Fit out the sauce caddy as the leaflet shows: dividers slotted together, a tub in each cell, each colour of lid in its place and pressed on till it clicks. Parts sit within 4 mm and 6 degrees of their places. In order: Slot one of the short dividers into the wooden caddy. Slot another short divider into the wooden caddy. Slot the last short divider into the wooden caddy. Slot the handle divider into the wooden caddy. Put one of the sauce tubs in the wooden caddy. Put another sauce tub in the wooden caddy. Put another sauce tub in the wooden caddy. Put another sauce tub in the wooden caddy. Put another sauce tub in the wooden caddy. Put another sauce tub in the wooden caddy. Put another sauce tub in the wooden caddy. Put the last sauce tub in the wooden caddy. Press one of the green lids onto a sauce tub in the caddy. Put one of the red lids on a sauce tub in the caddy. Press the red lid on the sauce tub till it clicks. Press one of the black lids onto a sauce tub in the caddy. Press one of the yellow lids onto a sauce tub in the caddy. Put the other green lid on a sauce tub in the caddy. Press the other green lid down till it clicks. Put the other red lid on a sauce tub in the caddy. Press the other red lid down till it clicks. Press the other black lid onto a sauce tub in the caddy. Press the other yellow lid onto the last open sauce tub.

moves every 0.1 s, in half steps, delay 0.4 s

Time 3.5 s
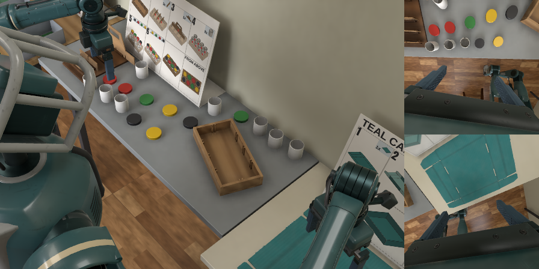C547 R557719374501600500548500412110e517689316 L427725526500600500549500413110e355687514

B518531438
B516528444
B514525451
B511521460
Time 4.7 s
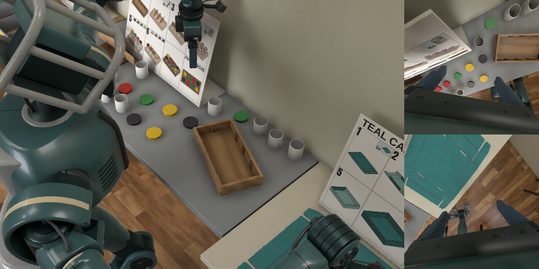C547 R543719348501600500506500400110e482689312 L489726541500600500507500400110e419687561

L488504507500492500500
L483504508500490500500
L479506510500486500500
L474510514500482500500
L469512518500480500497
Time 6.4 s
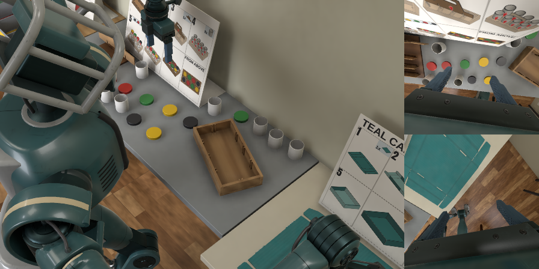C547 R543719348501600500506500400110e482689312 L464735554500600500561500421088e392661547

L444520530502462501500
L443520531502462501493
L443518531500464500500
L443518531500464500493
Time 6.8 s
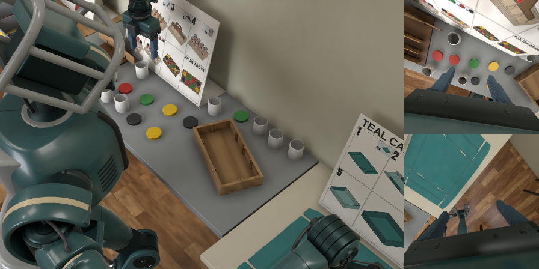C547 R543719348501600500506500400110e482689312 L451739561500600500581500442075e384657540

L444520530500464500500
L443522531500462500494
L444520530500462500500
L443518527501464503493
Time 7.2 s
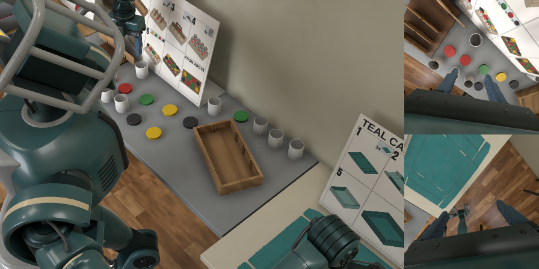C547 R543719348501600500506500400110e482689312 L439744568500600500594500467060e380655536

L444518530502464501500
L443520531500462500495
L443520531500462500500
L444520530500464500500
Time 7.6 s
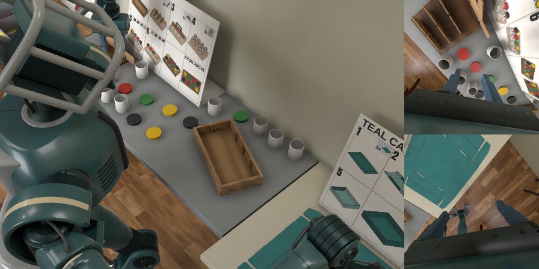C547 R543719348501600500506500400110e482689312 L427748574501600500600499495047e376655533

L445518528500464500500
L448518527500466500500
L452516525502470501500
L457514521502472501500
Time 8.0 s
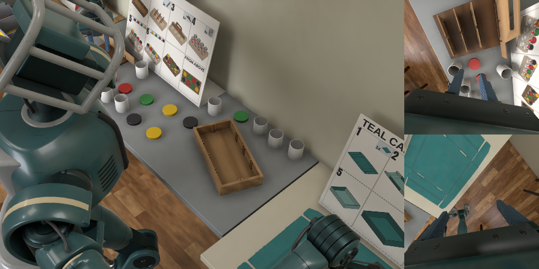C547 R543719348501600500506500400110e482689312 L414752581500600500597500523035e375656532

L463512519500474500500
L468512519500478500500
L473510515499482502500
L478508512499486502500
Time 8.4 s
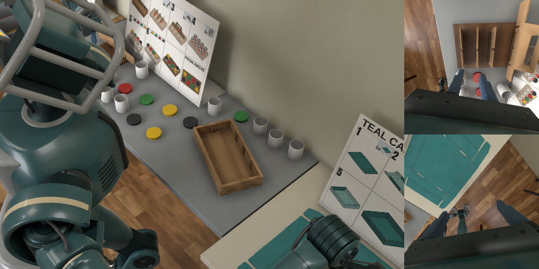C547 R543719348501600500506500400110e482689312 L403756587500600500588500547035e373659532

L482506509500488500500
L487504508500492500500
L493502503500496500500
L497502501
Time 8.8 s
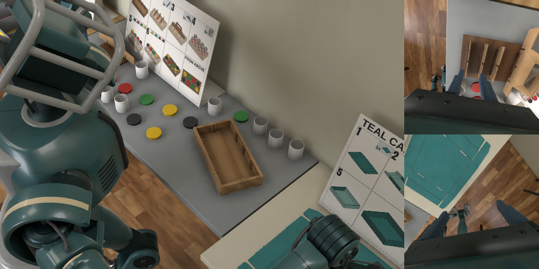C547 R543719348501600500506500400110e482689312 L396759591500600500579500561035e373661533

hold
hold
L500504500
L499510497502500501496
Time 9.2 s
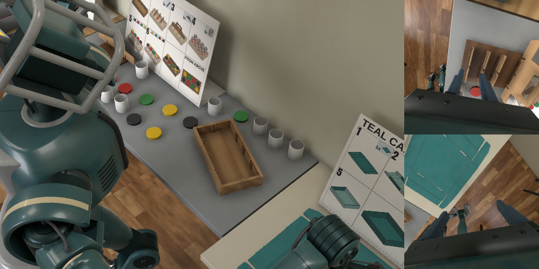C547 R543719348501600500506500400110e482689312 L393760592500600500575500566035e372662534

L498520496
L495526497500502500492
L495530497
L497530498500500500489
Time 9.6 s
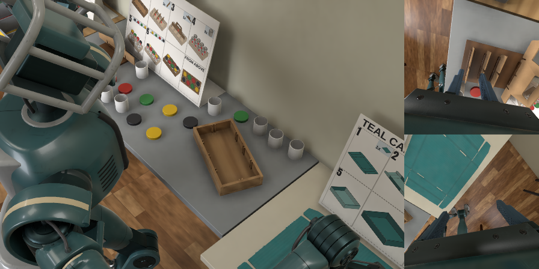C547 R543719348501600500506500400110e482689312 L392761592500600500575500566035e372663534

L497530498
L498528499500500500497
L498528499
L500528500
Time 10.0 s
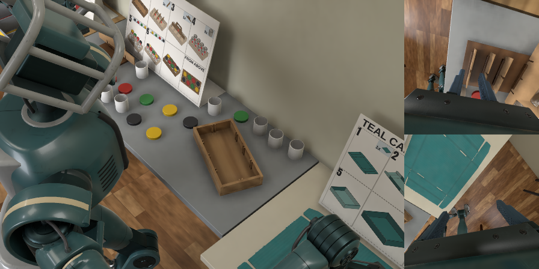C547 R543719348501600500506500400110e482689312 L392766591500600500575500566027e372665535

L500522500
L500514500
hold
L500502500502500501503
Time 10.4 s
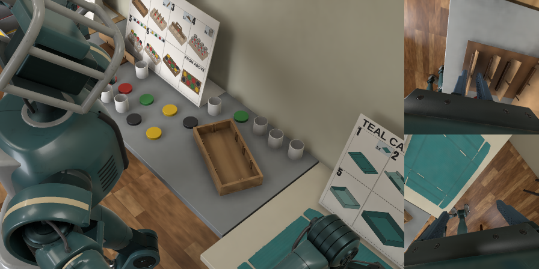C547 R543719348501600500506500400110e482689312 L391773591500600500575500566021e373668537

hold
L500500500500500500496
hold
hold
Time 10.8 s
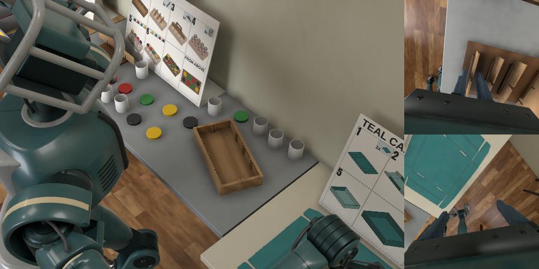C547 R543719348501600500506500400110e482689312 L391775591500600500575500566021e373670539

hold
L500500500500500500480
hold
hold
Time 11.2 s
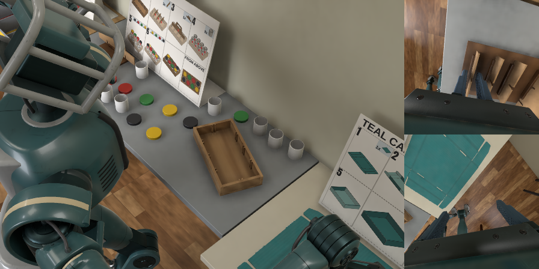C547 R543719348501600500506500400110e482689312 L391776591499600500575500566020e373670539

hold
hold
hold
L500490500
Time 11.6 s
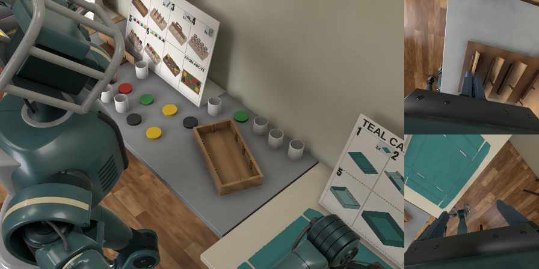C547 R543719348501600500506500400110e482689312 L391776591499600500575500566003e373670539

L500480500
L500470500
L500464500
L501454498
L505448496
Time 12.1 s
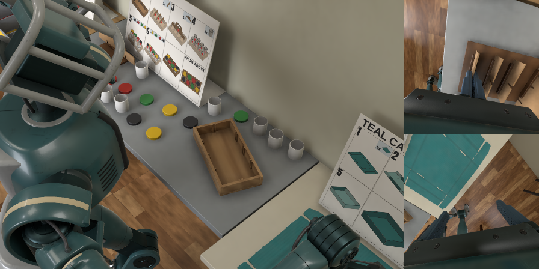C547 R543719348501600500506500400110e482689312 L391775591499600500575500566002e373669538

L513444487500502500500
L530448474500506500500
L547464459500516500500
L560480447498526499500
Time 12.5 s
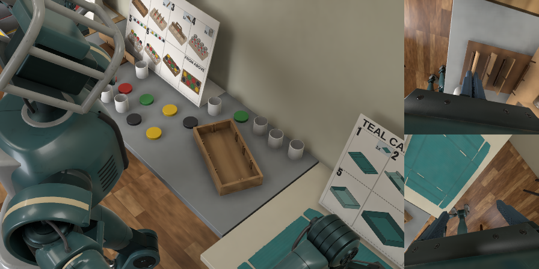C547 R543719348501600500506500400110e482689312 L391765591499600501575500566002e372665535

L565492440498530499500
L566498438500532500500
L570500436500532500500
L569500438498532499500
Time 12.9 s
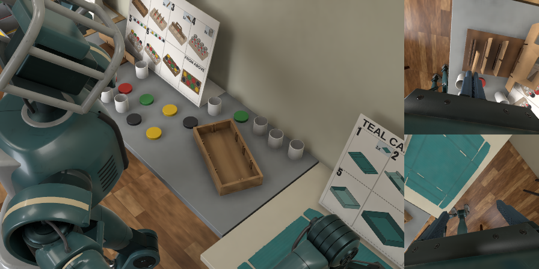C547 R543719348501600500506500400110e482689312 L399756584499600501581500559002e372657530

L569502438498532499500
L570502436498532499500
L567502437500532500500
L567500437500532500500
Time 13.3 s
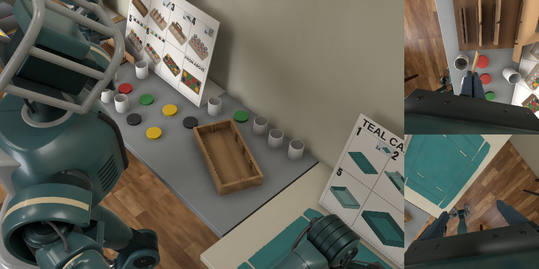C547 R543719348501600500506500400110e482689312 L412755572499600501591500541002e375651528

L569500438498532499500
L571500437498532499500
L570502436498532499500
L567502437500532500500
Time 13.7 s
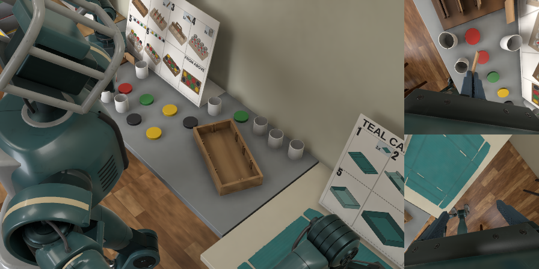C547 R543719348501600500506500400110e482689312 L429755557499600501599501514002e381648530

L567500437500532500500e539528543
L568500435498532499500
L567500437498532499500
L567500437500532500500
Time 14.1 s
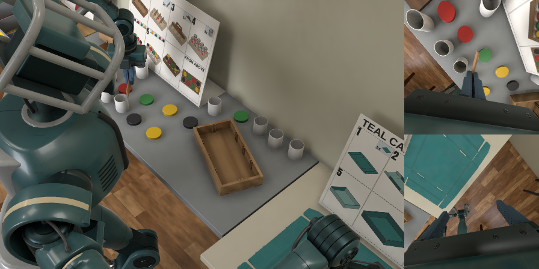C547 R543719348501600500506500400110e482689312 L444755543499600500599501490002e388649537

L569500438500532500500
L569502438498530499500
L567500439498530499500
L564500442500530500500
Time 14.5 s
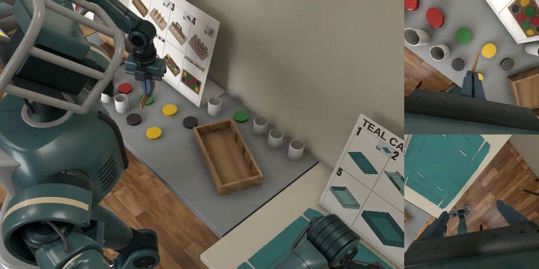C547 R543719348501600500506500400110e482689312 L457755530500600500595501469002e398656547

L560500444500528500500
L557502447500526500500e583672495
L559502445501528498500
L565500440501530498500e605608460
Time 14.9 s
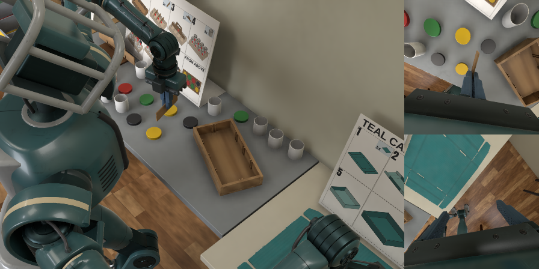C547 R543719348501600500506500400110e482689312 L473755515499600500583501445002e414676558

L565502435500532500500e607566456
L568500435500532500500e604526457
L567500437500532500500e595500460
L566500438498532499500e586484462
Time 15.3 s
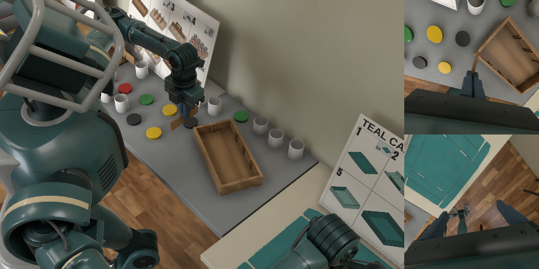C547 R543719348501600500506500400110e482688312 L486755503500600500570500429002e432711558

L565500440498530499500e577482460
L559502445498526499500
L551506453498522499500e553490461
L545510458500516500500
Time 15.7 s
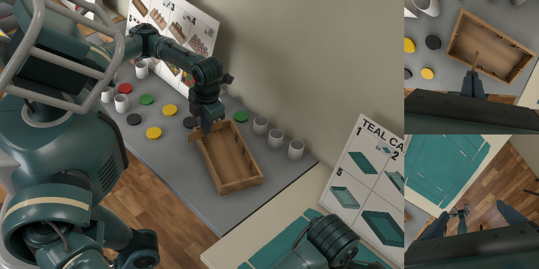C547 R543719348501600500506500400110e482689312 L501756490499600501551501414002e455720549

L538514468501508498500e535496470
L528522476
L518524483498502499500
L508524491
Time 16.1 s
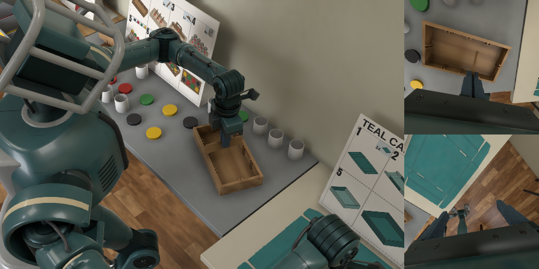C547 R543719348501600500506500400110e482689312 L512756479499600500535500406002e470717540

L502516497
L498508499
hold
hold
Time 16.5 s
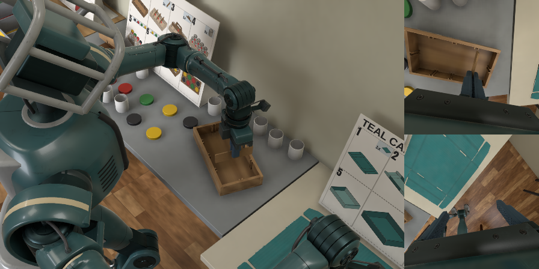C547 R543719348501600500506500400110e482689312 L519761474500600500531500405002e476718534

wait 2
L501504503
L501508503500498500500
L499510502
L500510500
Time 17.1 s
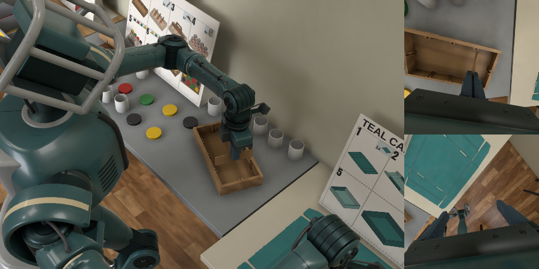C547 R543719348501600500506500400110e482689312 L519763473500600500531500405002e475719534

L502510501
L502510501
L499512502
L499512502
